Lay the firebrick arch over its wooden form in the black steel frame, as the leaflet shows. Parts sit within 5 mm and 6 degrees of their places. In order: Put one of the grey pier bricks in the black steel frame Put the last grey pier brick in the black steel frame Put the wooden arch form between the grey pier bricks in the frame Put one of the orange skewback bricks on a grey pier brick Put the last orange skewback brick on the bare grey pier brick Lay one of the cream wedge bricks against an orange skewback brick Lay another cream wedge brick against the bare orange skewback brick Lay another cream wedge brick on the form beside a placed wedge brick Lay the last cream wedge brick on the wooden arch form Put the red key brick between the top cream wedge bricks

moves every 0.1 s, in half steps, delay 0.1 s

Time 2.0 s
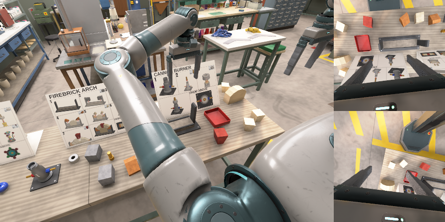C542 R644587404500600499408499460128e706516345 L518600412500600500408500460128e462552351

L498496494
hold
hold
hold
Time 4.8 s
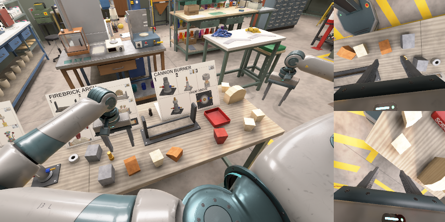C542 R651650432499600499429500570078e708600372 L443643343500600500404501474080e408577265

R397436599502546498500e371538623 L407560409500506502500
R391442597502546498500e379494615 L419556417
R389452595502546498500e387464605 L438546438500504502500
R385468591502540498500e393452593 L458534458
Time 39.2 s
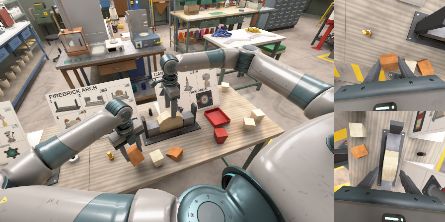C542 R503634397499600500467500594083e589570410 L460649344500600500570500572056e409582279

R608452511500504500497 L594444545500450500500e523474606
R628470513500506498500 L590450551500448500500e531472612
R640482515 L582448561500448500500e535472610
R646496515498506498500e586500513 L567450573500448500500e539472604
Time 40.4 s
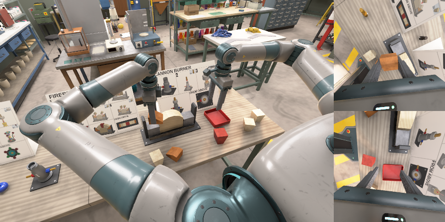C542 R565633405499600501475499597080e653573412 L480628381501600499494501600056e425571318

R642532515e640518449 L480556544502460502500e510526520
R642534513500506498500 L482562524502464502500e504530508
R644536513 L486558510500472500500e500530502
R642536513500506498500 L490538502500482500500
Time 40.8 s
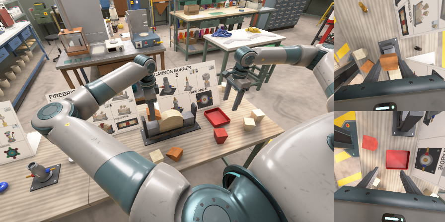C542 R585637408499600500477500597080e670575406 L477634388500600500475500597056e426574320

R642536515
R642538515500506500500
R642540515
R638542515500506500500
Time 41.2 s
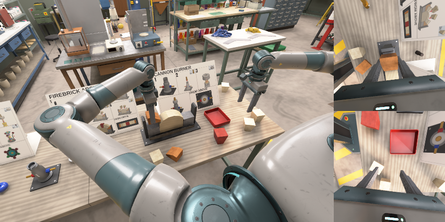C542 R610644411499600500480500598080e696579389 L476640388500600500467500595056e425576320

R628544513
R600544511500504498500
R568540507
R536528502
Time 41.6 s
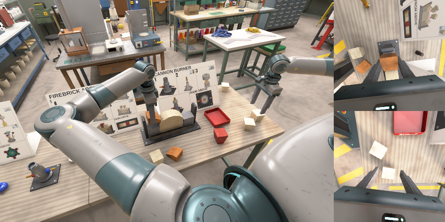C542 R628651413499600500482500598080e706580379 L476640388500600500467500595056e425576320

hold
hold
hold
hold
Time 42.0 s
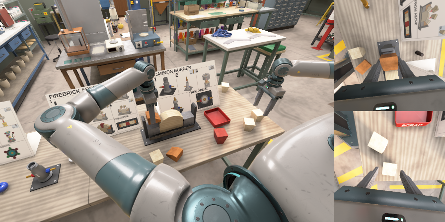C542 R632655413499600500483500599080e709581376 L476640388500600500467501595056e425576320

hold
hold
R498496498
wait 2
R498498496 L492506494
L486516492
L484526490502498500500
L484528492
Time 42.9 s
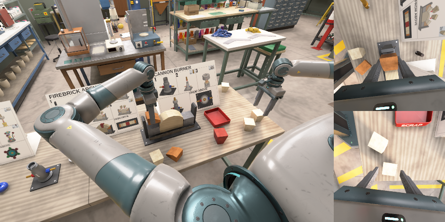C542 R632655413500600500483500599080e709581376 L475641388500600500467500595056e425577319

L490528494
L494526496
L498524496
L498518496
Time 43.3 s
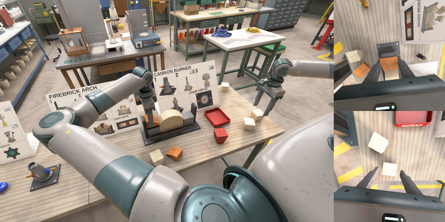C542 R632655413500600500483500599080e709581376 L473646387500600500467500594056e424580318

L498510496
hold
hold
L498502496500500500524
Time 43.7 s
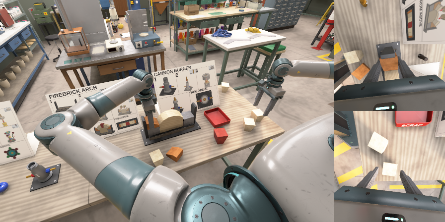C542 R632655413500600500483500599080e709581376 L473648387500600500467500594056e424581317

hold
L498500498
L498498498
L500494498
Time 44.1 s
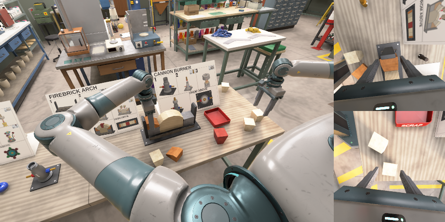C542 R632655413500600500483500599080e709581376 L473648387500600500467500594080e424581317

L500478496
L500456496500502500500
L500432496500512500500
L500418496500524500500
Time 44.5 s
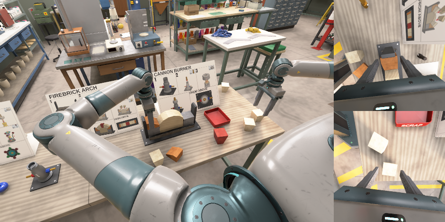C542 R632655413500600500483500599080e709581376 L473645387500600500467500594080e424580317

L508422488500530500500
L518436476500532500500
L536458458500534500500e500472498
L550478442500536500500e500484498
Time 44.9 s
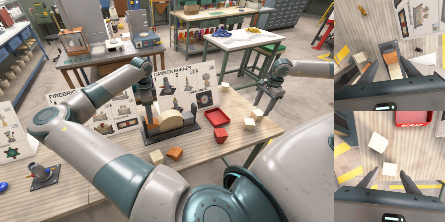C542 R632655413500600500483500599080e709581376 L476633384500600500485500599080e424573317

L565498428500542500500
L573514421500546500500
L577526417498548500500
L577536415498550500500
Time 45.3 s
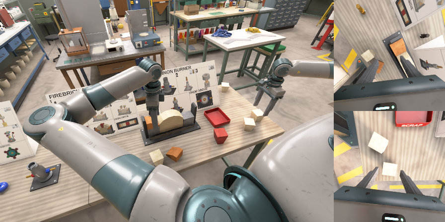C542 R632655413500600500483500599080e709581376 L485633375500600501505499600080e423573316

L577542415498550500500
L573546417500550498500
L569552423500548498500
L561558430498546498500e512536518
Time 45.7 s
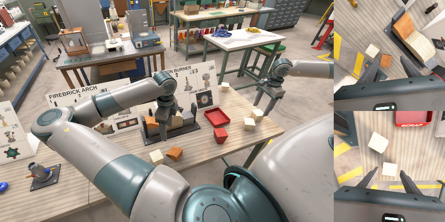C542 R632655413500600500483500599080e709581376 L497640362499600501532499595080e424577318

L548566444498542498500e514538518
L536572458498538500500e510544514
L522568474500532500500
L510558486500526500500
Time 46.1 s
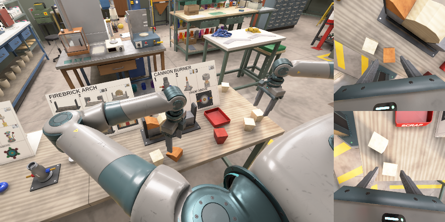C542 R632655413500600500483500599080e708581376 L505652353500600500555500584080e427585321

L504538492500518500500
hold
hold
hold
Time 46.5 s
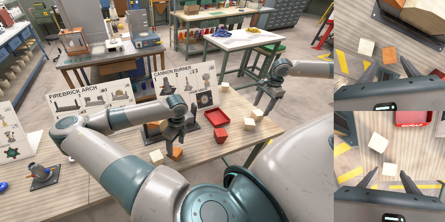C542 R632655413500600500483500599080e708580376 L506657353500600500561500579080e427588322

hold
L498514498
L498532500
L498550500
L500556498
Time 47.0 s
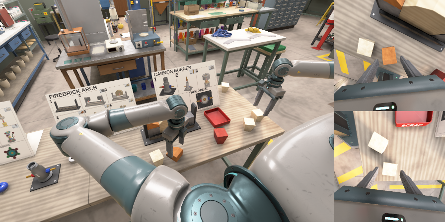C542 R632655413500600500483500599080e708580376 L506659353500600500561500579080e427589321

L500554498502500498500
L500546498
L498532498
L498518498
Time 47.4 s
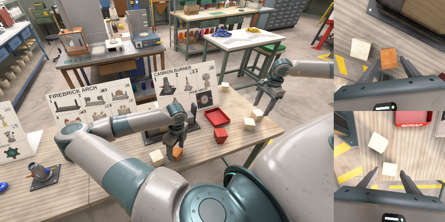C542 R632655413500600500483500599080e708580376 L506668353500600500561500579080e428596320

hold
hold
hold
L500498496500500500460
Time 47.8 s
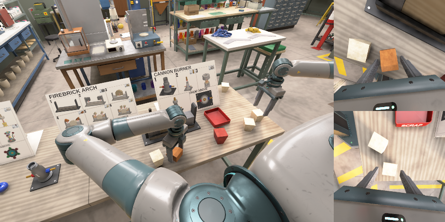C542 R632655413500600500483500599080e708580376 L506670353501600500561499579080e427597320

L500500496500500500460
L500500498500500500460
L500500498500500500490
L500500498500500500490
L500500498500500500490
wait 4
L498478498500498500500
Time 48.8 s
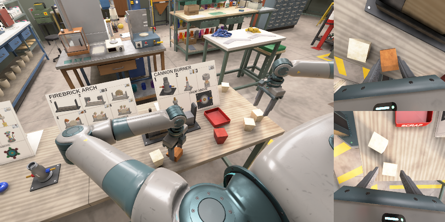C542 R632655413500600500483500599080e708580376 L506670353501600500561499579056e428597320

L498452498500494500500
L498414500500480500500
L500384498500468500500
L502376504500462500500
